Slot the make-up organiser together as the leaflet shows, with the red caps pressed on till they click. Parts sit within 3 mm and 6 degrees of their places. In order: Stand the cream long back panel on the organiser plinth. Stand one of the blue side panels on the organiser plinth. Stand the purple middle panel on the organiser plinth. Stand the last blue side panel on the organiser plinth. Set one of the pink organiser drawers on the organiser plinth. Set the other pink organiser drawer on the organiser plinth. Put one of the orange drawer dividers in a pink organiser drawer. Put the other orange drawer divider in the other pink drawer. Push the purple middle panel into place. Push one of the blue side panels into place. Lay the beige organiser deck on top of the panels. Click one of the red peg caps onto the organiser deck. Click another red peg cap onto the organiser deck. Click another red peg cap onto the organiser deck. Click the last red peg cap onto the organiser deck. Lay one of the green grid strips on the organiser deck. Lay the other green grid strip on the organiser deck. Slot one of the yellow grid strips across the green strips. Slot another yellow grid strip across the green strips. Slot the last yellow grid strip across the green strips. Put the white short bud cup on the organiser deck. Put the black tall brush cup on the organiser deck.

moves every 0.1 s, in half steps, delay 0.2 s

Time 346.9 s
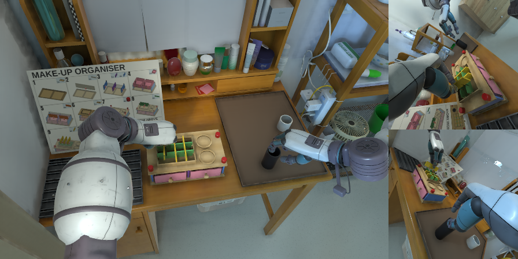C553 R573679363478592533425462554012t521535653i523581655m509555593e709604372 L483677369504590543403514481000t521451652i525432654m509444579e471627235

hold
hold
hold
hold
hold
L500504502500496498500
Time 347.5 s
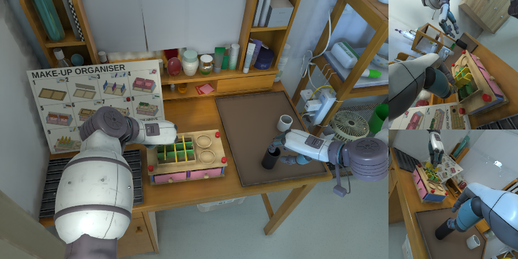C553 R573679363478592533425462554012t521535653i523581655m509555593e709604372 L483677369504590543403514480000t521451652i525432654m509444579e471627236

L501506504499492496500
L501508504499490494500
L501504504499492496500
L500504502500496498500
hold
L500504500
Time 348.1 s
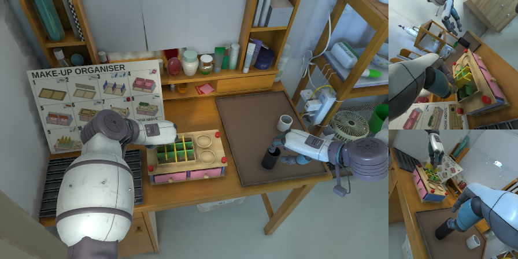C553 R573679363478592533425462554012t521535653i523581655m509555593e709604372 L483679370504591542405517474000t521451652i525432654m509444579e472628235

L500506500
L500508500
L500506498
L500504500
hold
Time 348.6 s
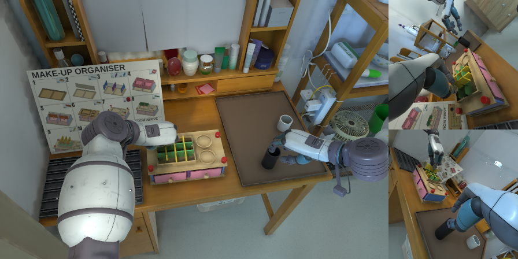C553 R573679363478592533425462554012t521535653i523581655m509555593e709604372 L483680370505591542405517474000t521451652i525432654m509444579e472628235

L500500500
Lt503487496
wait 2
L500506500498500498500
L500510500496500499500
L500512500496500501500
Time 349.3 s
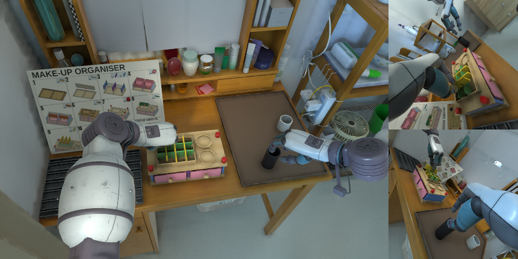C553 R573679363478592533425462554012t521535653i523581655m509555593e709604372 L483680370505591542405517474000t521451652i525432654m509444579e472629235

L500512500
L500510500
L500508500502500500500
L500506500
L500508498504500499500
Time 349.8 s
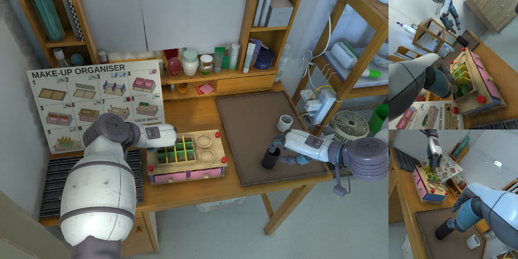C553 R573679363478592533425462554012t521535653i523581655m509555593e709604372 L483683370505591540405517473000t521451652i525432654m509444579e473629236

hold
hold
hold
hold
hold
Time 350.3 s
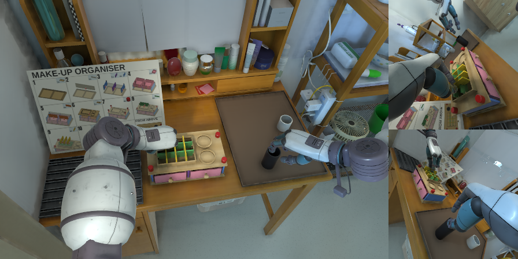C553 R573679363478592533425462554012t521535653i523581655m509555593e709604371 L483684369505590542405517474000t521450652i525432654m509444579e473630235

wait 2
L500500502
L500496502
hold
L500498502500498500500
hold
L500502500
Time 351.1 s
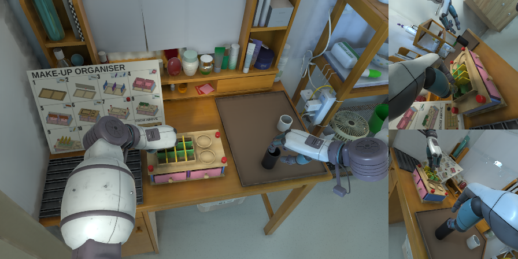C553 R573679363478592533425462554012t521535653i523581655m509555593e709604372 L483684370505591542405517474000t521450652i525432654m509444579e473630235

L498504500
L500506500
L500506500
Lt504488496
hold
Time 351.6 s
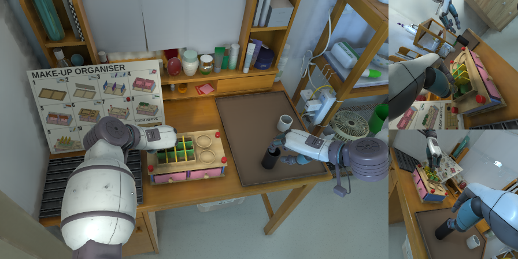C553 R573679363478592533425462554012t521535653i523581655m509555593e709604372 L483684370504590542405517473000t521450652i525432654m509444579e473630235

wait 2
L500504500
L500502500
L498502502
hold
L500506500
L500508500502500500500
hold
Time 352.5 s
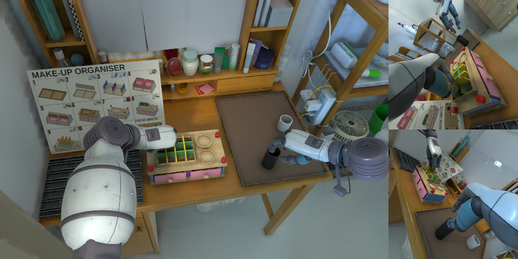C553 R573679363478592533425462554012t521535653i523581655m509555593e709604372 L483684370504590542405517473000t521450652i525432654m509444579e473630235

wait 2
L500504500
L500502500500502500500
L500500500
L500498500502500500500
hold
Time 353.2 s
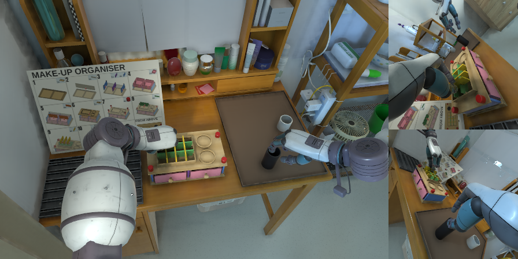C553 R573679363478592533425462554012t521535653i523581655m509555593e709604372 L483684370505590543405518474000t521450652i525432654m509444579e473630235

hold
L500500500
hold
hold
hold
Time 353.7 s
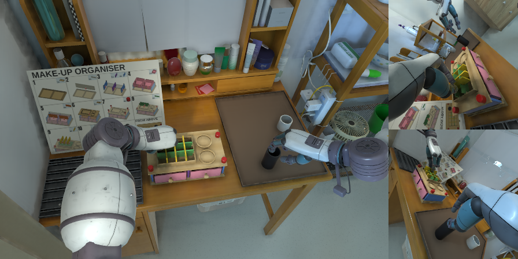C553 R573679363478592533425462554012t521535653i523581655m509555593e709604372 L483683370505590544405518474000t522450652i525432654m509444579e473630234

L502502500502502502500
L502504498503504504500
L502504498500502502500
L500504500498500500500
L500504502496500499500
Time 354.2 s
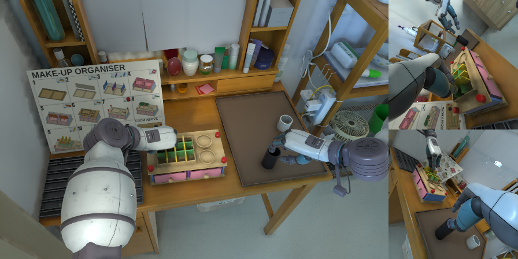C553 R573679363478592533425462554012t521535653i523581655m509555593e709604372 L483684370504589545405517475000t522450652i525432654m509444579e473630234

L498504502496500499500
L498506502
L500506502498500500500
hold
hold
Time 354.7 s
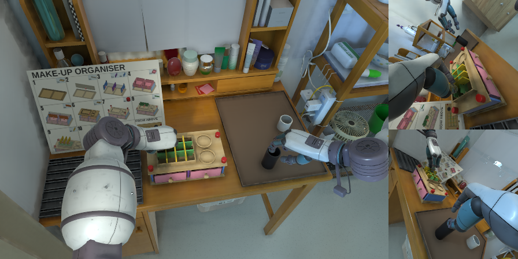C553 R573679363478592533425462554012t521535653i523581655m509555593e709604371 L483684370504590543405517475000t521450652i525432654m509444579e473630235

L498502502
hold
hold
hold
L499502504
hold
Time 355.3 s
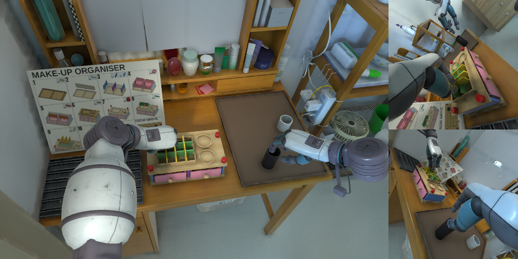C553 R573679363478592533425462554012t521535653i523581655m509555593e709604372 L483684370504590543405516475000t522450652i525432654m509444579e473630235

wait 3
L498504502
L498506502
hold
L501506504
hold
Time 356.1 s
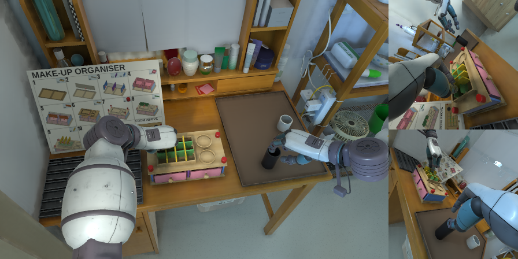C553 R573679363478592533425462554012t521535653i523581655m509555593e709604372 L483684370504590542405516475000t522450652i525432654m509444579e473630236

hold
Ri500501500
Rt500495501i500508501m499500505
Rt499480502i501521502m498506527
Rt500467501i504534501m498534552
Rt500459498i507535499m501562553
Rt501469497i506525497m502562533
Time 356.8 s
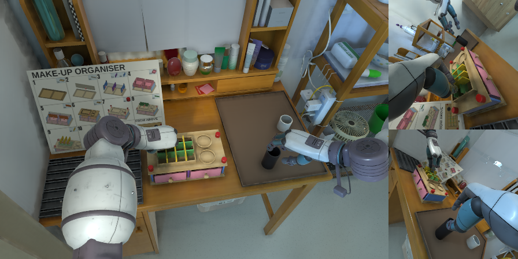C553 R573679363478592533425462554031t521524655i524595657m507556610e709604371 L483684370504590543405516475000t522450652i525432654m509444579e473630236

Rt500482497i506515497m501541511
Ri504507498m501522501
hold
R501502504500502500500t500503501i501500500m500499499
R507504519498506498500t500506501i500494500m500491499 L499504504
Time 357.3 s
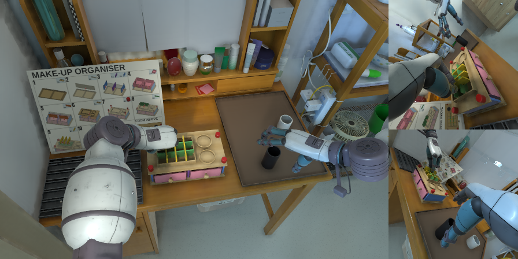C553 R573679363478592533425462554119t521487652i533628654m509627655e709604372 L483684370504590543405516475000t522450652i525432654m509444579e473630236

R514506538493512495500t500509502i500490501m500489500 L499502504t503491497i502510496
R524510563489522492500t500510501i500490500m500490500e505478507 L499500504t501497499i500503499
R531516580485528492500t500510500i500490500m500490500e505476507 L498498502t500501500i500499500
R535516590483532493500t500510500i500490500m500489500e509476505
R537516591481532493500t500509499i500490500m500489500e509480505 L500500502t500501500
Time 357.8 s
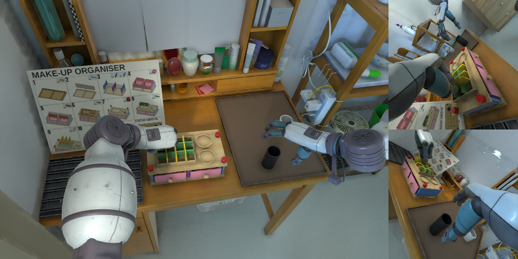C553 R577681373485594530431469565099t521497654i533617655m509616655e710602372 L483684370504590542405516475000t522451653i525431654m509444579e473630236

R539516591481532493500t500509500i500489500m500495500e507480505 L500498502t500501500i500499500
R541520591481532493500t500510500i500496500m500495500e505484503 L502496500t500503500i499497500
R539516593483534495500t500504500i500496500m500496500e503484504 L500478500t500504500i499496500
R539518589481532497500t500503500i500498500e500488502 L498466498500498498500m500500501
R536520583484530499500t500498500i501500500m501500500e498494502 L484470486497490496500t500503500m500500502
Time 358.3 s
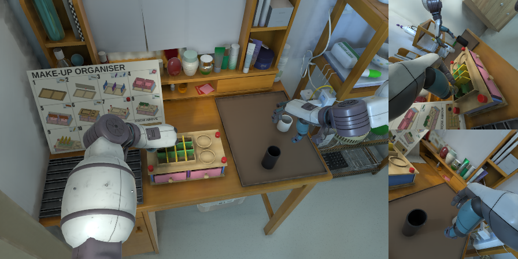C553 R588685396497599514452486587072t521512654i533604655m509604655e712597373 L483682370504590543405516475000t521454653i524428655m509444579e473630236

R532518574486526500500t500503500i500499500m500498500e496496503 L468478475497478492500t500503500m500501509
R522518551490520500500t500500499m500499500 L456492465496470490500m500501506
R514514534494512499500t500501500 L451498461496468488500m500501509e486482439
R507508515498506500500t500505500i500496500m500497500 L447504460498468488500m500500506e488480439
Rt500501500i500499500m500500499 L447506460498466488500m500500506
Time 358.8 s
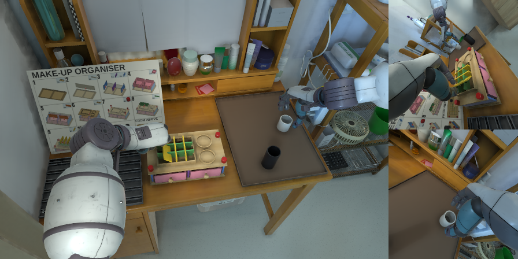C553 R596691414500600501474499596067t521514653i533602655m509601655e712595374 L476677365502591540411520458002t521458653i524426655m509445586e470626228

R500500500m500501500 L449506460498466488500i500499500
L449508458500466488500
L449510458502466488500
L447508458502466488500
L449508460502466488500
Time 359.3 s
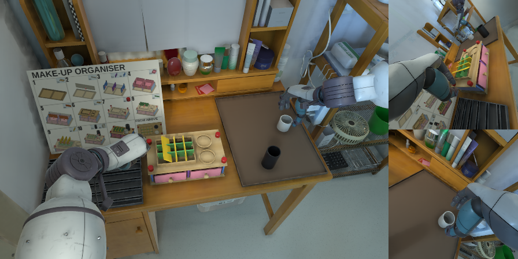C553 R596691416499600500475500597066t521515653i533601655m509601654e711596374 L462678354500592539431528433003t521458653i524425655m509445592e468621212

L449510460502468489500e498476450
L453510463502470489500
L458506468503472491500
L470508477503480493500
L479504485502488498500
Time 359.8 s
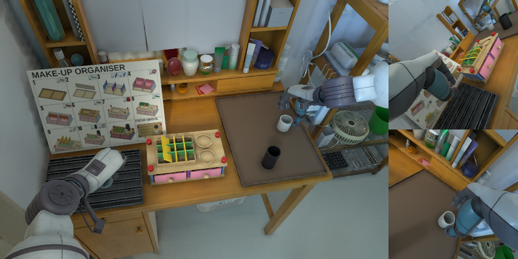C553 R596691416499600500475499597066t521515653i533601655m509602655e711596374 L448680344499592540458536417003t521458653i524425655m509445592e468616198

L491504491502494500500
L497502496500496500500
hold
hold
hold
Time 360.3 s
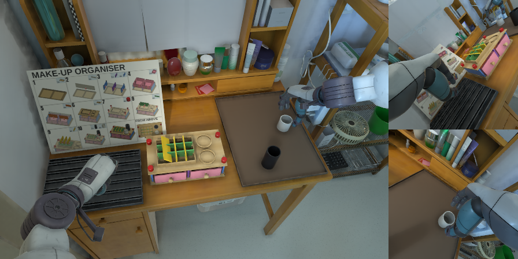C553 R596691416500600500475500597066t521515653i533601655m509602655e711596374 L444681340497591541466537414003t521458653i524425655m509445592e468615194

L500500502e488478504
Le479458505
Le477452506
Le481458507
Le483460509
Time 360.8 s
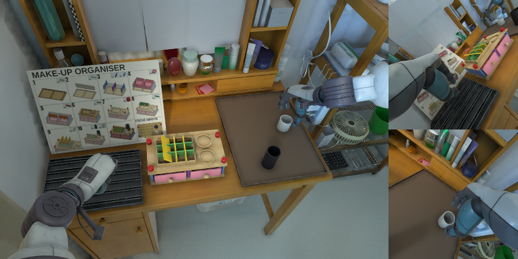C553 R596691416500600500475499597066t521515653i533601655m509602655e711596374 L444681341497591541466537414003t521458653i524425655m509445592e466610194

Le485462508
Le485466508
Le487470508
Le489470508
R500496502 Le489472510
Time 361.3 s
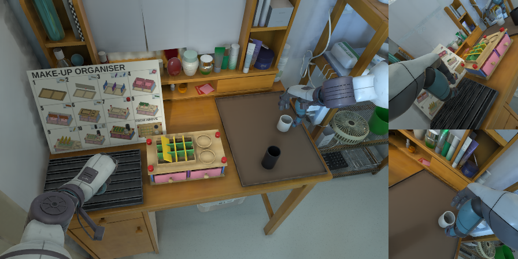C553 R596692415500600500475500597066t521515653i533601655m509602655e711596374 L444681341497591541466537414003t521458653i524425655m509445592e461599197

Le491474509
Le491476509
R498496502500500500500 L500498500e491476509
Le495484505
R500500500
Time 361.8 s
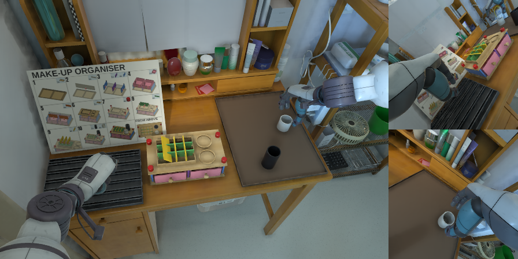C553 R596691416500600501475499597066t521515653i533601655m509602655e711595374 L444681341497591541466537414003t521458653i524425655m509445592e459592199

hold
hold
L500500500
Lt500502500i500499500
R497492492502496500500 L505498505500506500500
R490482477506490499500 L514496512500514500500
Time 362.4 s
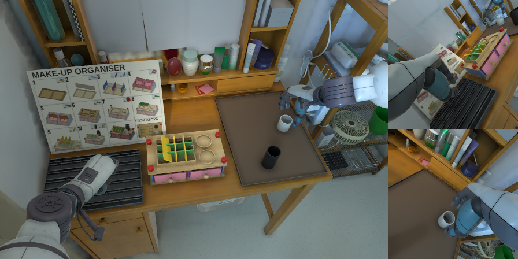C553 R596691416500600500475500597066t521515653i533601655m509602655e711595374 L445681341497591541466537414003t521458653i524425655m509445592e458590200

R478474453512482500500 L526492520500522500500e503526520
R468472428516474499500 L535488529500532500500e503534532
R462476413518470501500 L542490534500538498500e501534546
R459480407519468503500 L543490538500538498500
R459484407519468503500e494512499 L543488540500540498500
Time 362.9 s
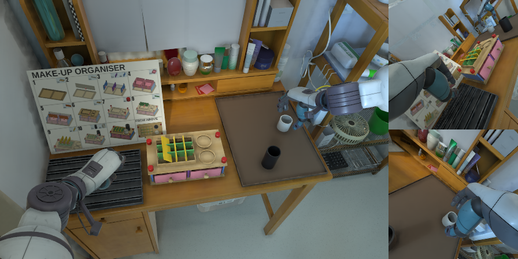C553 R591686404499599510461491591066t521515653i533601655m509602655e712595373 L451679345505591541450538422005t521460653i524424655m509445592e458596207

R460488405517468503500e490514500 L545488539500540498500
R460490405517466505500e489520498 L545488537500540498500
R462494405517466507500e491524495 L547490537498540500500
R463496411516468510500e489526496 L545488539498540500500
R467504418513472508500e487528494 L545490541498538498500
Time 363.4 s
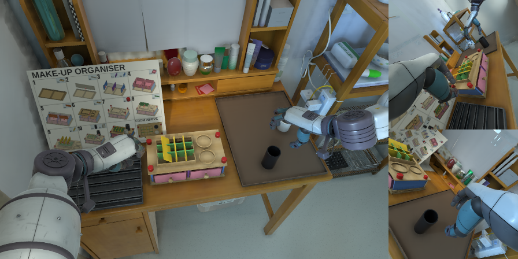C553 R581682383492597524439476575066t521515653i533601655m509602655e711599373 L462676354519591538428539443005t521460653i524424655m509445592e459603220

R473512435511478506500e489528494 L545494539498538498500
R481514458507484507500 L541492538500536498500
R492514477503490504500 L533498529498528500500
L526504520498520500500
L512502512
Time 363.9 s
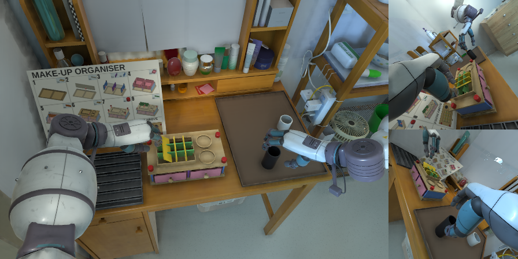C553 R573682364479592533426463556066t521514653i533601655m509602655e708606371 L474674364532590529413540471005t521460653i524424655m509445592e463609242

L505504503500504500500
hold
hold
hold
L500500500
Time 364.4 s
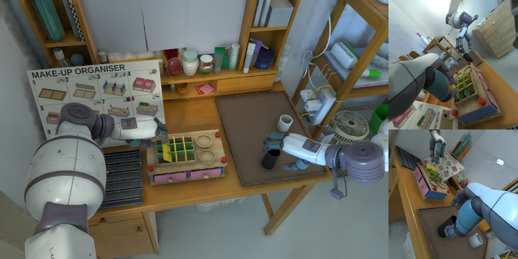C553 R573683363478592533425463554066t521514653i533601655m509602655e708606371 L478674367534590525411540479005t521460653i524424655m509445592e465610249

hold
L500502500
L503514504498502500500t501498500i500502500
L505524507t501494499i501506498m500500497
L508528509498502500500t501500500i500501500m499500500
L507526507498502500500t500497499i500504499m500500499
L507520505t499503501i499496501m500500502
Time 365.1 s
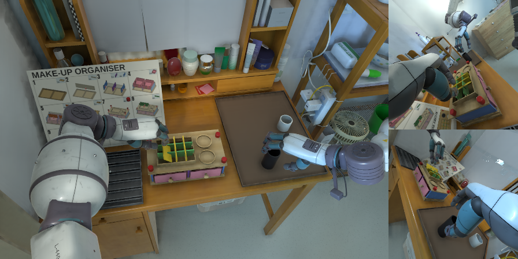C553 R573683363478592533425463554066t521514653i533601655m509602655e708606371 L479678367535591524410540480000t522457652i524428654m509445591e466611251

L507516503t500499500i500501500m500500501e501500508
L504514501t500502501i500497501
L505514503i500498501
L505512503
L503510504
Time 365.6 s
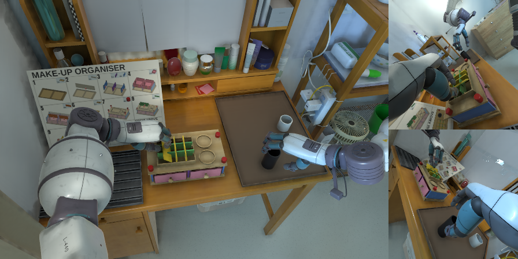C553 R573683363478592533425463554066t521514653i533601655m509602655e708606371 L480683368535591523410539480002t521458653i524426655m508445592e467613254

L502506502
hold
hold
hold
L502500502
L504500501
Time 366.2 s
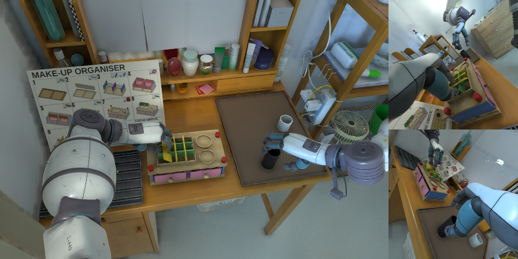C553 R573683363478592533425463554066t521514653i533601655m509602655e708606371 L481684369535591523410539480004t521459653i524424655m508445592e468614254

L506500501
L504500501
hold
Lt500498500i500503500
Lt500495500i500506500
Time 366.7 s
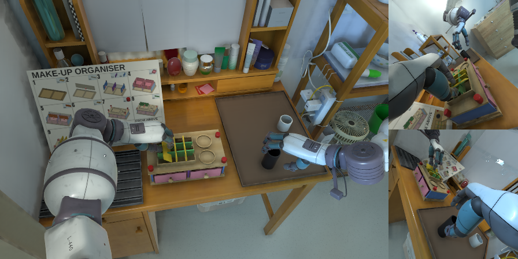C553 R573683363478592533425463554066t521514653i533601655m509602655e708606371 L482684369535591523410539480004t521459653i524424655m508445592e468614254

hold
Lt500496500i501507500
Lt500496500i501506500
Lt500496500
Lt500498500i500502499
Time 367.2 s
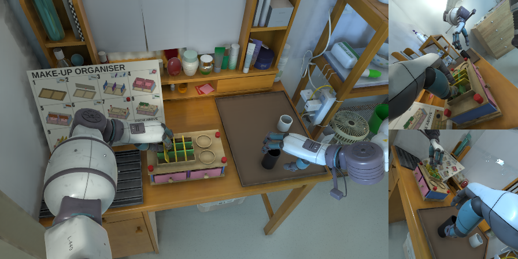C553 R573683363478592533425463554066t521514653i533601655m509602655e708606371 L482684369535591523410539480000t522454653i524431656m508445592e468614254

L500502500t500498499i501506498
Lt500494498i501510497m500500497
Lt501493497i502511497m500501496
Lt501492497
Lm500500496
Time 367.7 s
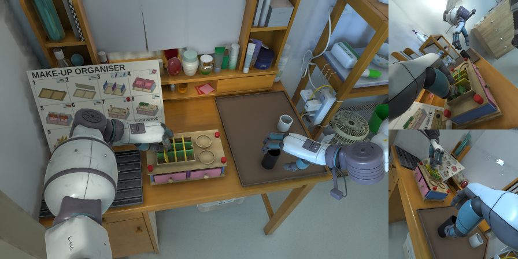C553 R573683363478592533425463554066t521514653i533601655m509602655e708606371 L482685369535591523410539480000t521453653i525434655m508445591e468614254

Lm500500496
Lt501491498m500500496
Lm500500496
hold
Lm500500496
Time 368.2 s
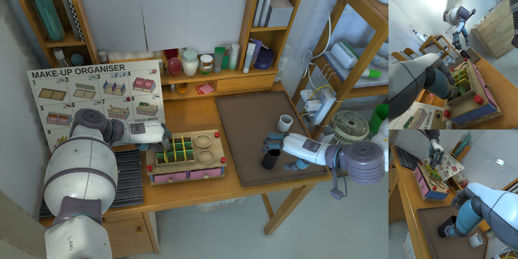C553 R573683363478592533425463554066t521514653i533601655m509602655e708606371 L482685369535591523410539480000t522454653i525434655m508446585e468614254

hold
L500500500500500502500m500499497
L502500500499500506500
L504498501498500512500
L509498503497498519500
